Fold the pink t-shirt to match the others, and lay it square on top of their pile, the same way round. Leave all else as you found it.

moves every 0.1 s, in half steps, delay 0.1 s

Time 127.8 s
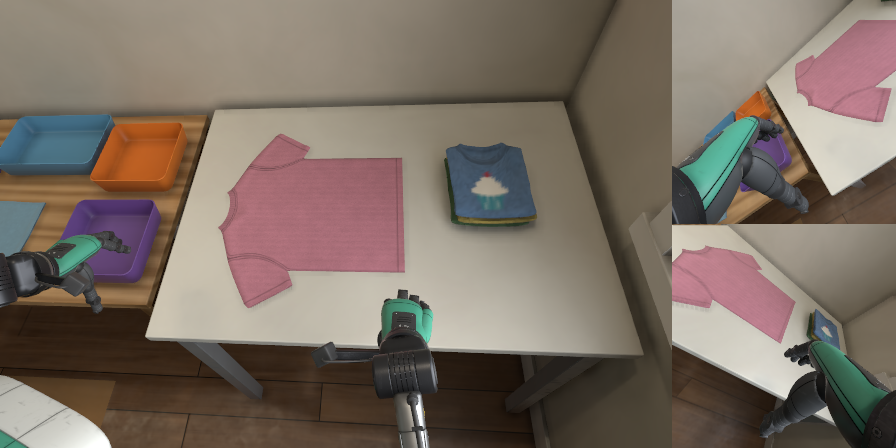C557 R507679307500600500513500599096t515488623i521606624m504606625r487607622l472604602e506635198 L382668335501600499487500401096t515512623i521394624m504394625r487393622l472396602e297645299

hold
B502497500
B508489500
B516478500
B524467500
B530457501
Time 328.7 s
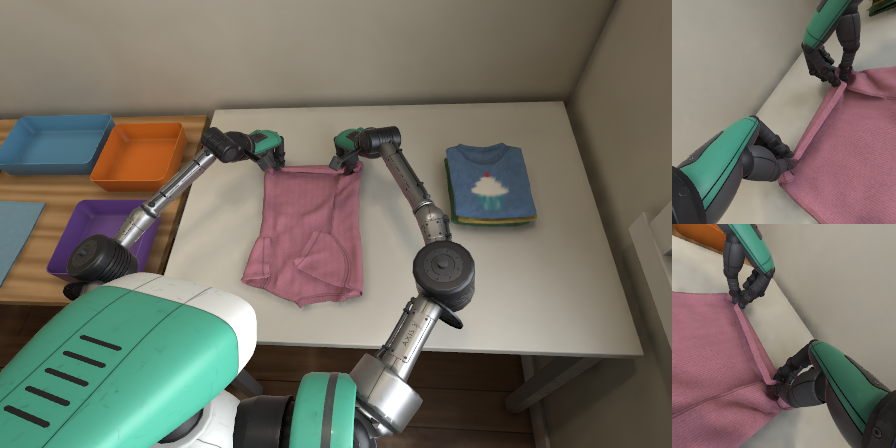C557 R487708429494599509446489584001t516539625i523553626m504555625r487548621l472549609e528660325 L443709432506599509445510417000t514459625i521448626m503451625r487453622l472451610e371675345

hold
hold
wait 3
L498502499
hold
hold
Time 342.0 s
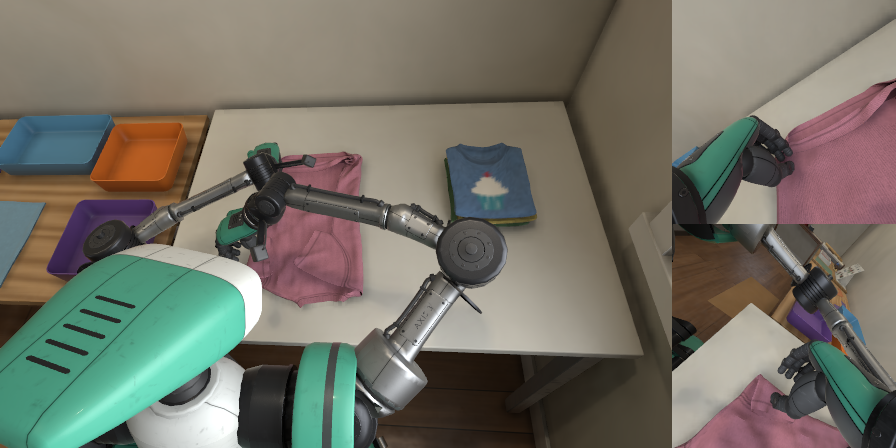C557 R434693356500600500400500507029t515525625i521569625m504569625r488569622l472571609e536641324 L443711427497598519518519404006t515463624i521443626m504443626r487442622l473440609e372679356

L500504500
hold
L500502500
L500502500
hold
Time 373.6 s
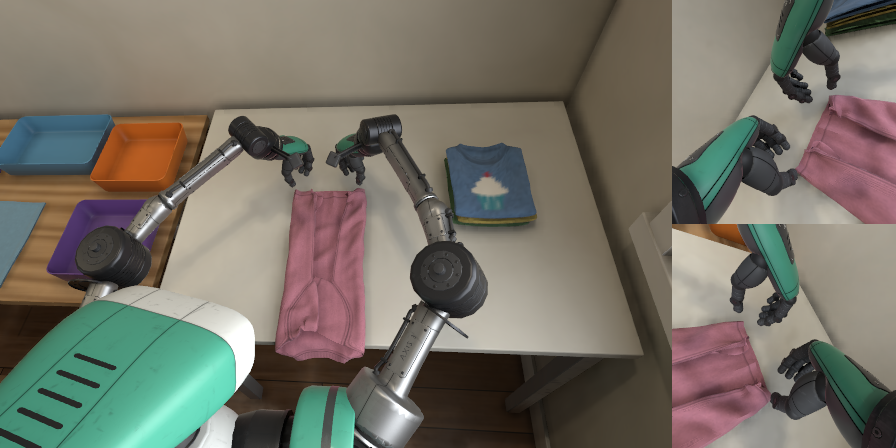C557 R491700412505600492443510582030t515525624i521570626m504569625r488570621l472571609e528647317 L459701413494600492441490420030t515476624i521431625m504431625r488430622l472428609e387661340

R500530500 L499530502500502500500
R500528500500498500500 L499528502
R501528498 L500526500
R501526498 L501524498
R501522498 L498522499
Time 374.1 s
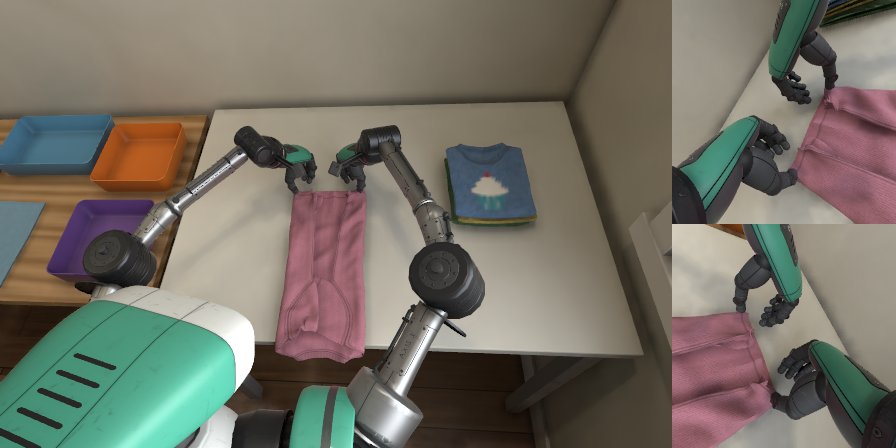C557 R491708412506599491442510581030t515525624i521570626m504569625r488570621l472571609e528650318 L460709413494599492440490421030t515476624i521431625m504431625r488430622l472428609e386665340

R500518500 L498518499
L500510500
hold
hold
hold
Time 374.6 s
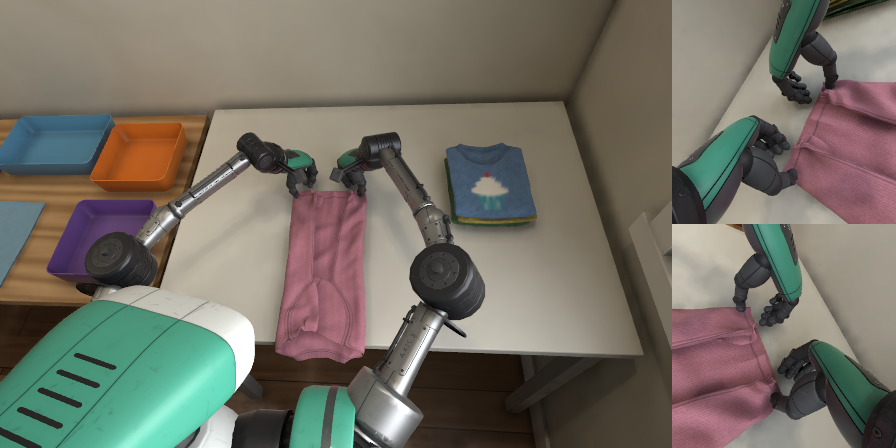C557 R492711412506599491442510581030t515525624i521570626m504569625r488570621l472571609e528651318 L460712413494599492440490421030t515476624i521431625m504431625r488430622l472428609e386666340

R498500499
hold
R501502498 L498502499
R501504498 L498504499
R501506498 L498506499
R498506499 L501506498
L501506498
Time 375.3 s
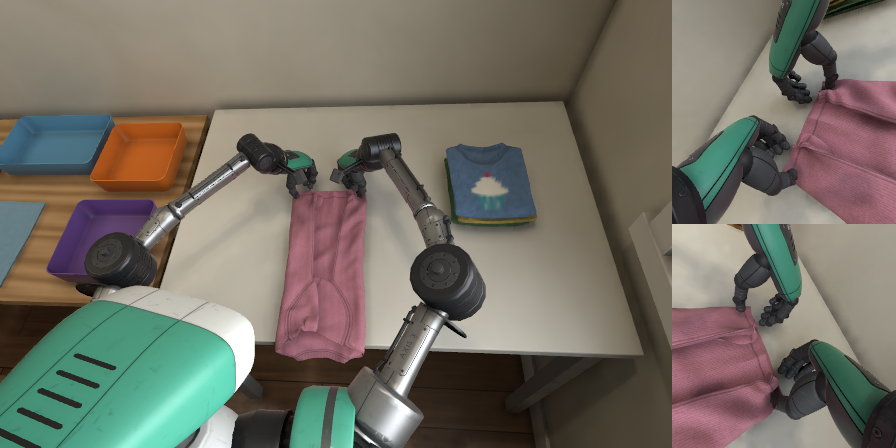C557 R492712412505600492442510581029t515525624i521569626m504569625r488570621l472571609e528651318 L459713413494599492440490421030t515476624i521431625m504431625r488430622l472428609e386667340

R501506498 L500506500
L498508499
Rt500499500i500500499
hold
R500506500 L500506500
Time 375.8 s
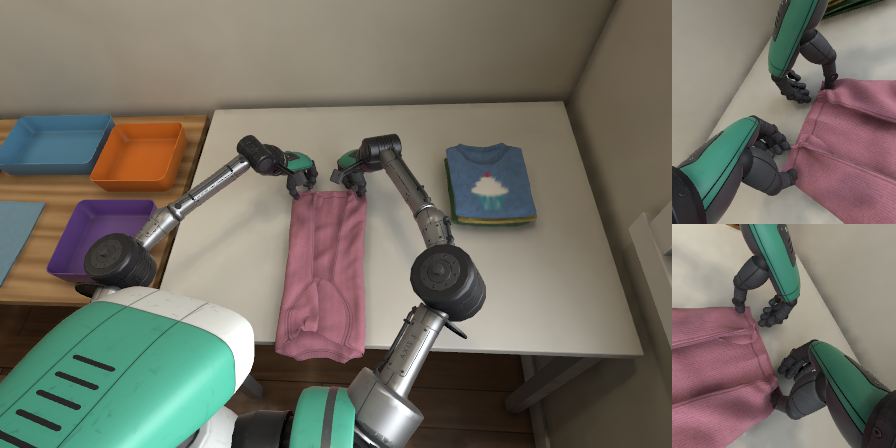C557 R492712412505600492442509581030t515525624i521570625m504569625r488570621l472571609e528651318 L459713413495600492440491421030t515476624i521431625m504431625r488430622l472428609e385667341

R500506500
Rm500501500 Li501499501
R501506498i500500501
hold
Ri500501501
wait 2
Rt500505500i500496500m500496500r500496500l500495500 L499508497t500495500i500506500m500505500r500506500l500505500
R502506497
R503506495i500495500m500495500r500496500l500495500 L498506496t500495500i500507500m500505500r500506500l500505500
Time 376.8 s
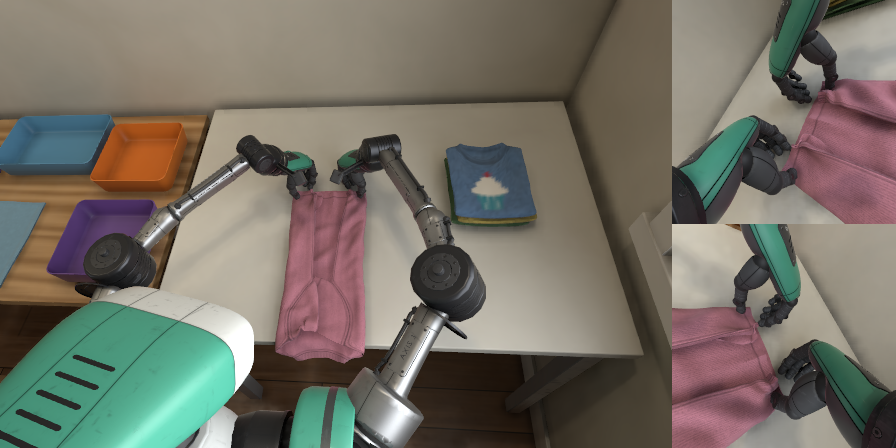C557 R491712412505600492442509581024t515527624i521566625m504566625r488567621l472568609e528651318 L459713413495600493440491421023t515472624i521435626m504434625r487435622l472432609e385667341

Rt500504500i500495500m500495500r500496500l500495500 L496506495t500496500i500506500m500505500r500506500l500505500
R505504496t500504500i500495500m500495500r500496500l500495500 Lt500496500i500506500m500505500r500506500l500505500
R505504496t500504500i500495500m500495500r500496500l500495500 L495504497t500496500i500507500m500505500r500506500l500505500
R503504495t500504500i500495500m500495500r500496500l500495500 L495504497t500496500i500507500m500505500r500506500l500505500
R503504495t500504500i500495500m500495500r500496500l500495500 L495504497t500495500i500507499m500505500r500506500l500505500
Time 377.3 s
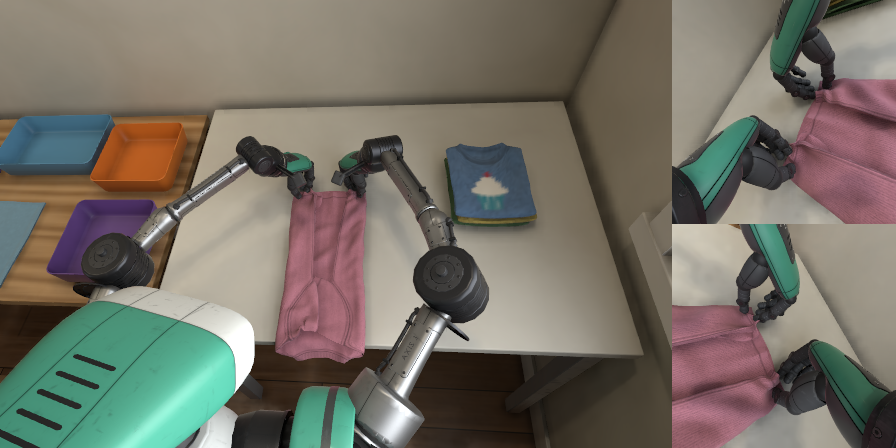C557 R492712411505600492442510581012t515532624i521559625m504559625r488561621l472560609e529651317 L459713412494600492440490421008t515466624i521445626m504442625r487444622l472440609e384667341

Rt500504500i500495500m500495500r500496500l500495500 L495506497t500495500i500507499m500505500r500506500l500505500
R504504498t500505500i500494500m500495500r500496500l500495500 L495504497t500495500i500506499m500505500r500506499l500505500
R503504495t500505500i500494500m500495500r500496500l501495500 L498504496t500495500i500505499m500505500r500505499l500505500
R503506495t500506500i500493499m500495500r500496500l501494500 L498504496t500494500m500506500l501505500
R504506498t500506500i500493498m500495500r500496500 Lt500493500m500505500l501505500
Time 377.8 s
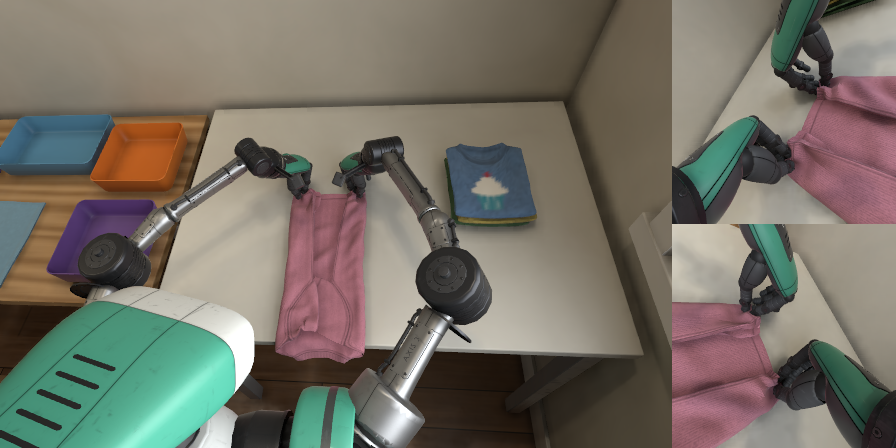C557 R493712410505600492442510581000t515538625i521553626m504551626r488554621l472552609e530651316 L458713411494600492440490421000t515461625i522449626m504450626r487452621l472448609e382667341

Rt500507500m500495500r500496500 L497506501t500494499i499503499m500501499
R503506499t500509497i499492497m500497498r500494500 L497506501t501485494i498510496m501504497
Rt502521491i498486494m501493496 Lt502474488i497516493m501507496
Rt503531485i497480491m501490494 Lt504467484i497520491m501510495
Rt504534484i498480491
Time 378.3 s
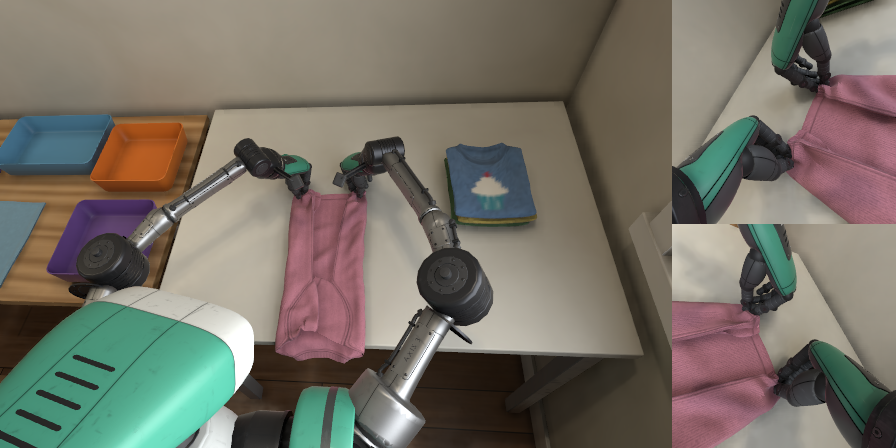C557 R493712409505599492442510581000t515540625i521551626m504548625r488548621l473549609e530651316 L458713411494600492440490421000t515458625i525451625m504452625r487453621l473451609e382668341

Li494517492
Rt504528486
R499504502t505525487
Li497519491
R500500500 L500500500
R501490496504500501500 L499490497503500499500
R501478491508500503500 L498478492507500497500
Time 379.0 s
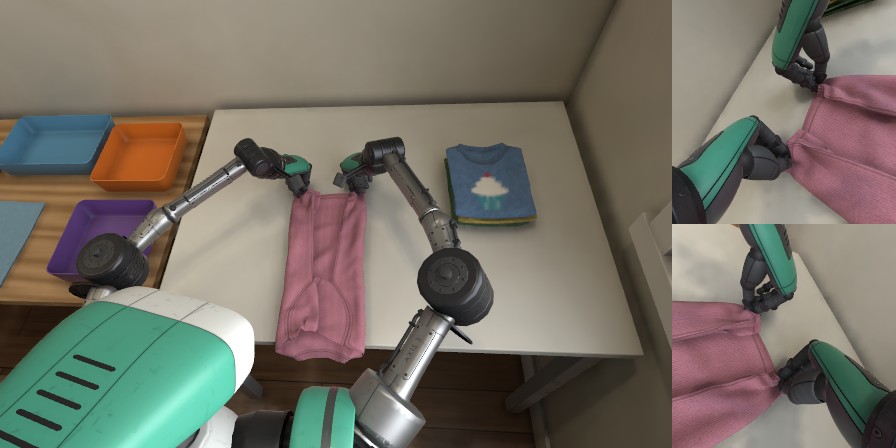C557 R493712409505600492442510581000t513547623i522552626m503545623r488547621l473549609e531650315 L458713411494599492440490421000t514456624i522450626m504452625r487453621l473451609e381667341

R502466487508500505500 L499466487509502494500
R502462482510500507500 L499460483510502492500
R501462479510500507500 L499462480510500492500
R502466475510500507500 L499464476510500492500
R501468472509500508500 L497466472507500493500
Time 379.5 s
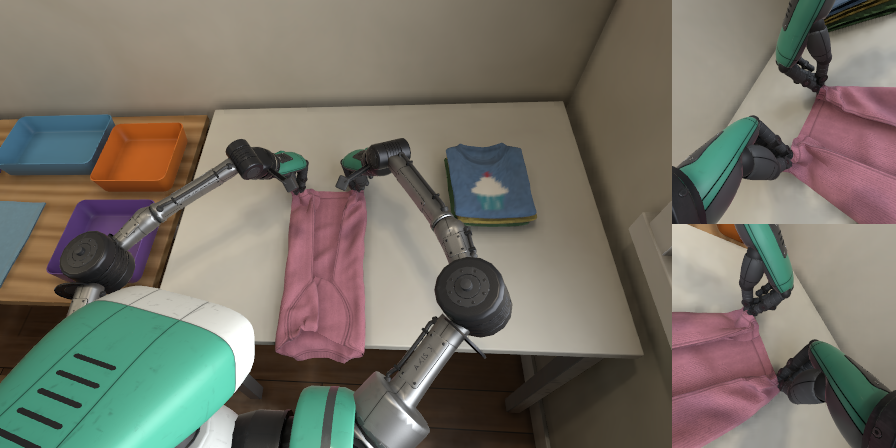C557 R493704406501600500442500581000t513548622i522552626m503545624r488547621l473549609e538647308 L458705408499600500439500421000t514456624i522450626m504452625r487453621l473451609e372665341

R499468468509500508500 L497468467507500493500
R500470464507500507500 L497468465507500493500
R500474464507500504500 L498472463507500493500e466486494
R500478464507500504500 L496476462506500494500
R500482464507500504500 L498482463505500496500
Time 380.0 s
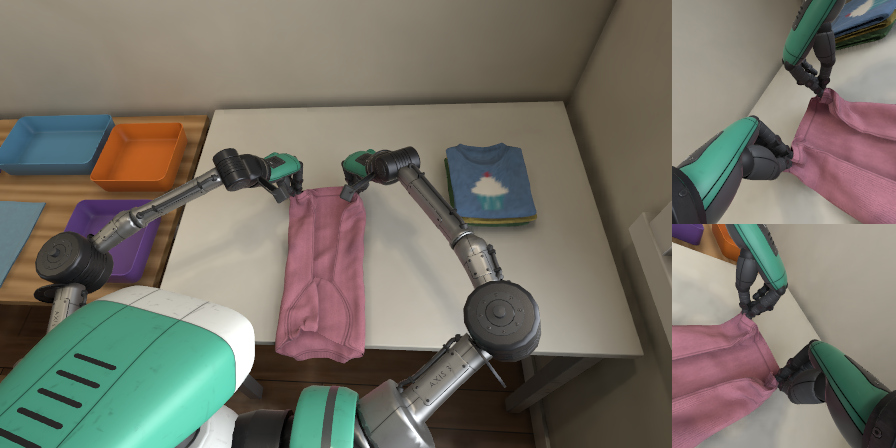C557 R493697399496600507442492581000t513548622i522552626m503545624r488547621l473549609e544647300 L458698400505600507439508421000t514456624i522450626m504452625r487453621l473451609e365663340

R500486467504500505500 L496486466505500496500
R499488476502500504500 L498490475504500498500
L499494487
hold
R500502500
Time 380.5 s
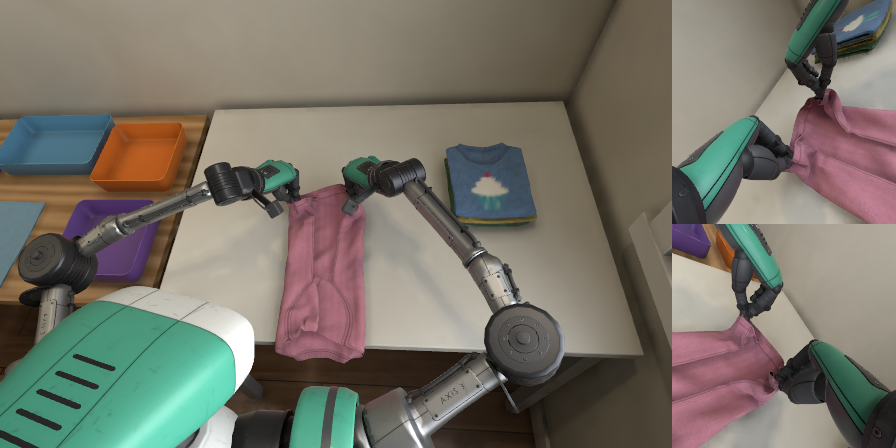C557 R493693392493599511443487581000t513548622i522552626m503545624r488547621l473549609e548647293 L457694393508599511440513421000t514456624i522450626m504452625r487453621l473451609e359662339

hold
hold
hold
hold
L499500502
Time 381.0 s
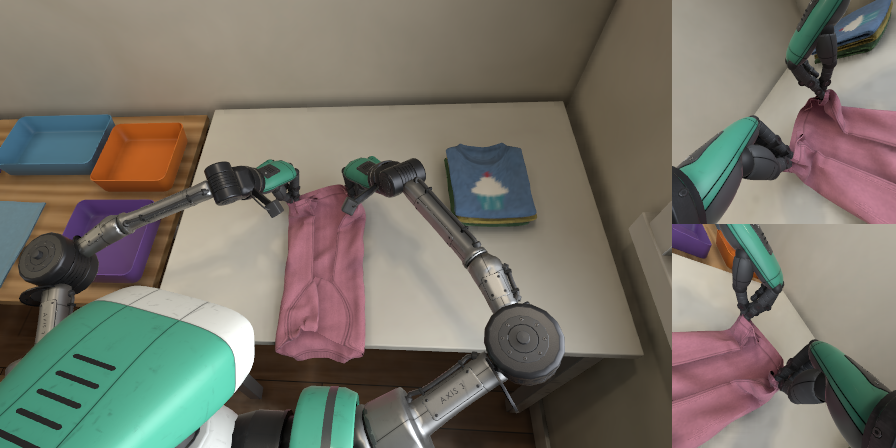C557 R493694392493599511443487581000t513548622i522552626m503545624r488547621l473549609e549647293 L457694393508599510440513421000t514456624i522450626m504452625r487453621l473451609e360662339

hold
hold
hold
hold
hold
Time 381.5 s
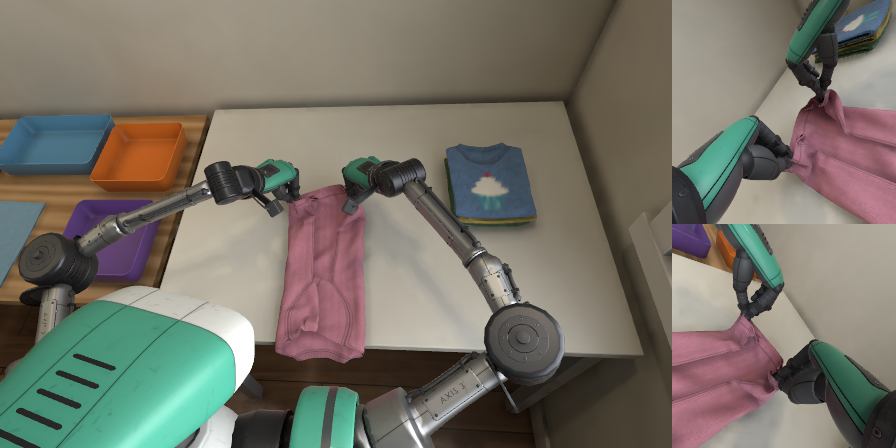C557 R493694392493599511443487581000t513549622i522552626m503546624r488547621l473549609e549647293 L457694394508599510440513421000t514456624i522450626m504452625r487453621l473451609e360662339

hold
hold
hold
hold
hold
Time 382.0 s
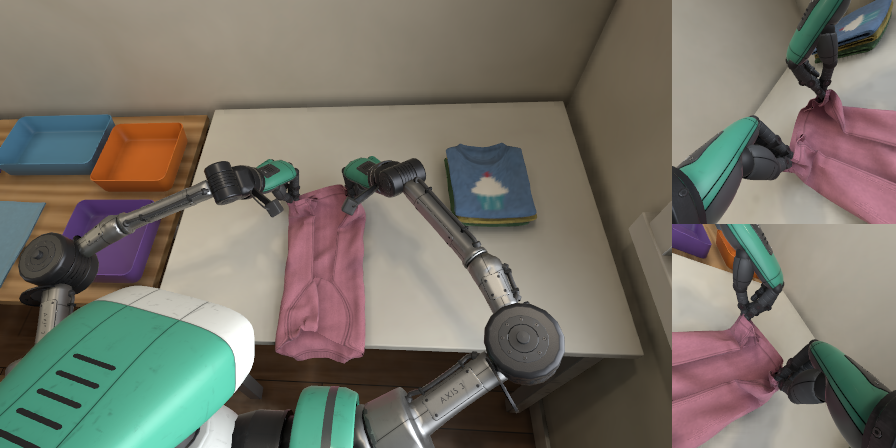C557 R493694392493599511443487581000t513549622i522552626m503546624r488547621l473549609e549647293 L457694394508599510440513421000t514456624i522450626m504452625r487453621l473451609e360662339

hold
hold
hold
hold
hold
hold
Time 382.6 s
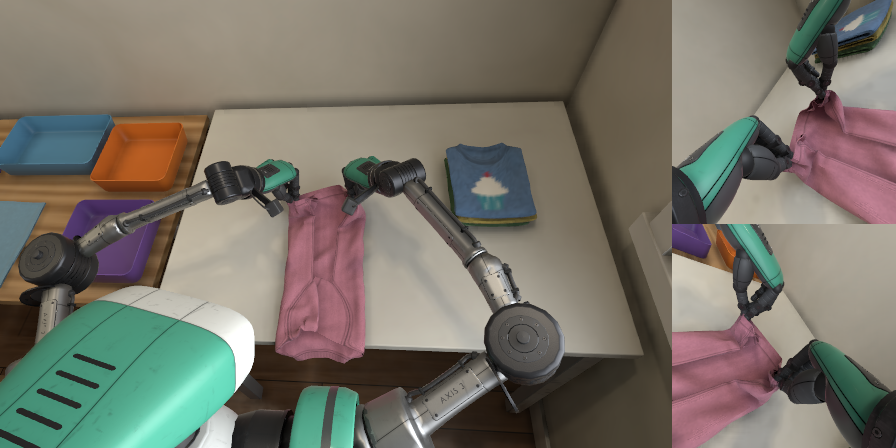C557 R493694392493599511443487581000t513549622i522552626m503546624r488547621l473549609e549647293 L457694394508599510440513421000t514456624i522450626m504452625r487453621l473451609e360662339

hold
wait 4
R501500491506502502500 L500500493505498496500
R504502483509504504500 L498502484509498494500
R506504476510508507500 L495504478512496493500
R506504473512510508500 L494506472512494493500
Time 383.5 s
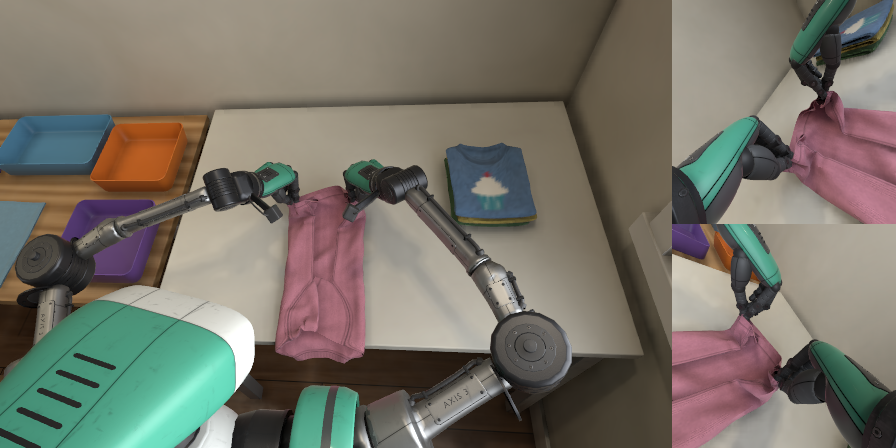C557 R494694390491598515444483581000t513549622i522553626m503546624r488547621l473549609e550648290 L457694392510598514441518421000t514456624i522450626m504452625r487453621l473451609e358662339

R503506471513510509500 L493508471513492492500
R504506469513510509500 L494506470514492490500e474504492
R505506470513510509500 L495506471514494490500
R505506470513510509500 L495506471513494492500
R503506473512508508500 L498506475510494492500
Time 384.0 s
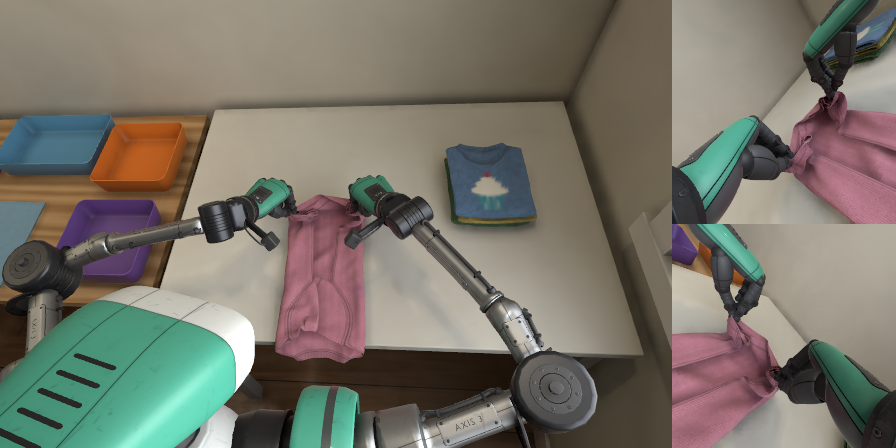C557 R495695383486595528454469583000t513549622i522552626m503546624r488547621l473549609e556654279 L456696385517595527448531421000t514456624i522450626m504452625r487453621l473451609e351664337

R501504479508506505500 L496502481509496494500
R500502488505504503500 L498502489505498496500
hold
hold
hold
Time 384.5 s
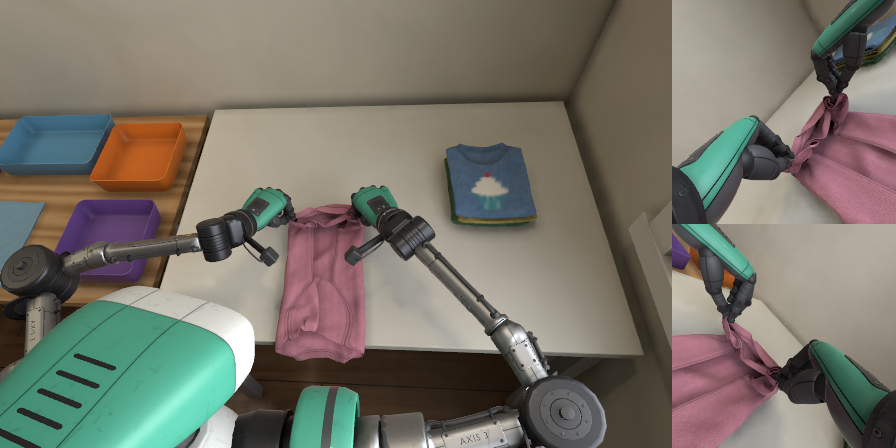C557 R495696380483593533458463583000t513549622i522552626m503546624r488547621l473549609e558660272 L455697382519593532451537421000t514456624i522450626m504452625r487453621l473451609e349666336

B499500500
B491500500
B479500500
B465500501
B453500501
B443500501
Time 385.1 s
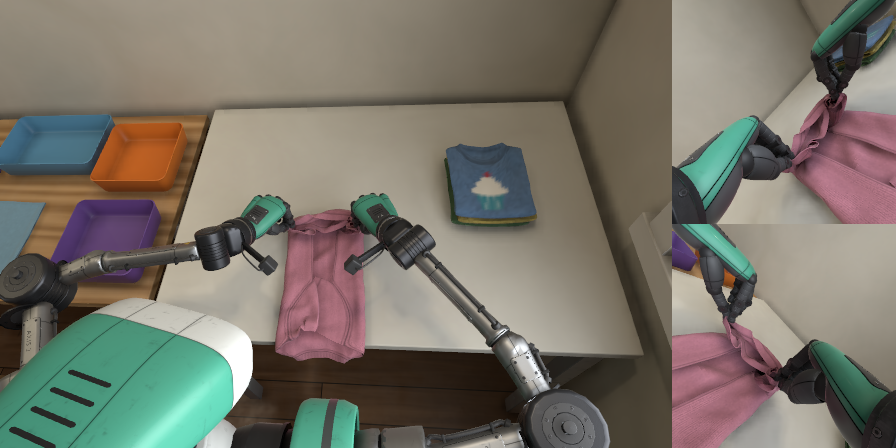C557 R494696371483593533458463583000t513549622i522552626m503546624r488547621l473549609e557660260 L455697373519593531451537421000t514456624i522450626m504452625r487453621l473451609e348666323

B437500501
B433500501
B433500501
B436500501
B443500501
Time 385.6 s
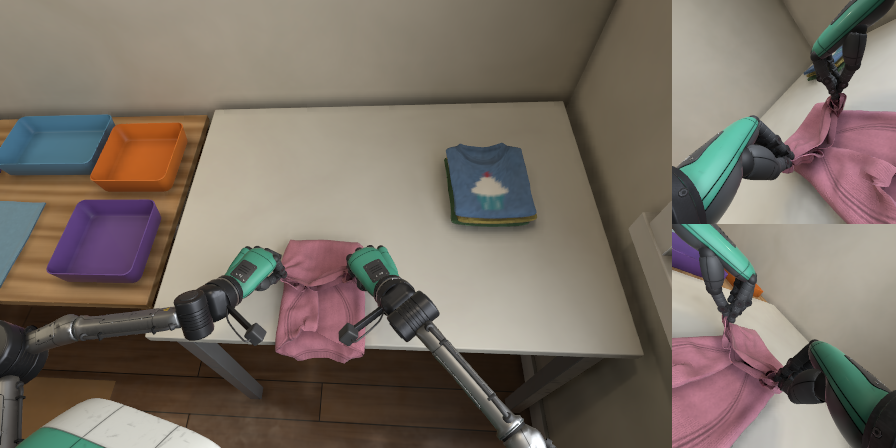C557 R491696338483593533458463583000t513549622i522552626m503546624r488547621l473549609e555660228 L452696340519593532451537421000t514456624i522450626m504452625r487453621l473451609e345666290

B452500501
B464500501
B477500501
hold
hold
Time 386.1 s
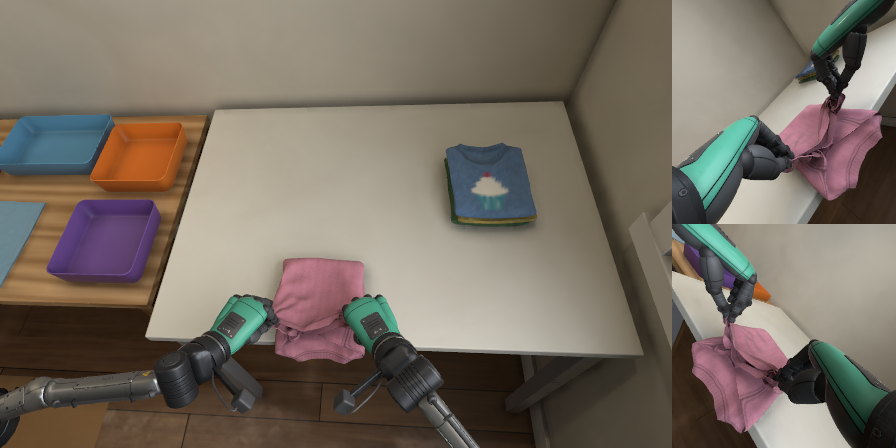C557 R490696319483593534458463583000t513549622i522552626m503546624r488547621l473549609e554660212 L450696321519593532452537421000t514456624i522450626m504452625r487453621l473451609e344666274

hold
hold
hold
hold
hold
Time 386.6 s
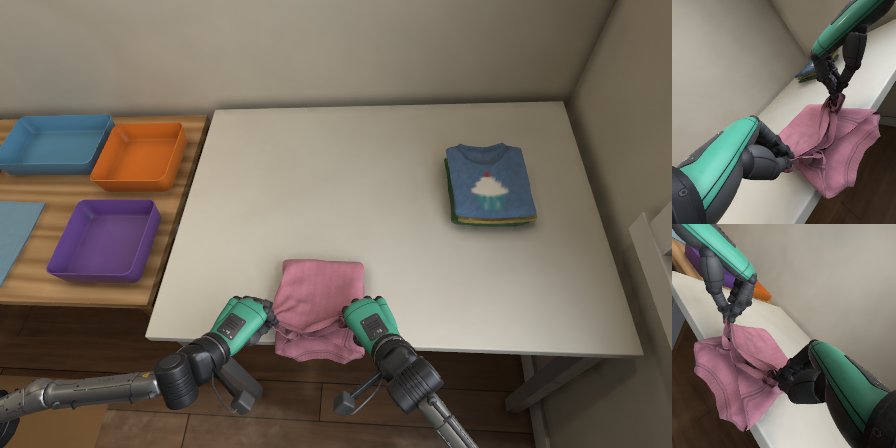C557 R490696319483593533458463583000t513549622i522552626m503546624r488547621l473549609e554660212 L450696321519593532452537421000t514456624i522450626m504452625r487453621l473451609e344666274

R499504497502502501500 L501504498501500498500
R498508492 L503508492503498499500
R499512487503504502500 L503512488504498498500
R500516488505504503500 L505514489504496498500
R499518487505506503500 L505518489505496496500
